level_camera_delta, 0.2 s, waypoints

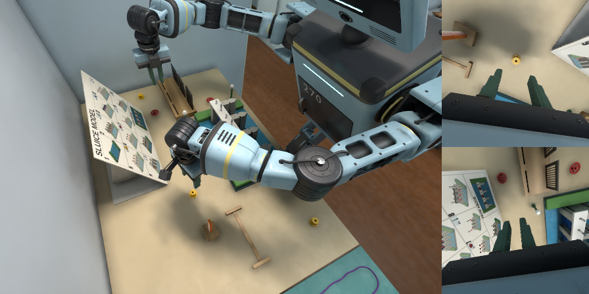R -225 520 707, -1 100 -1, 90 1 44, 18. L -86 638 367, 0 100 0, -66 0 75, 50. Base. Camera 757, 1 79 61, 100 -1 0

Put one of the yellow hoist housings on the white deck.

R500500500 L500540500500500501500 B500500500
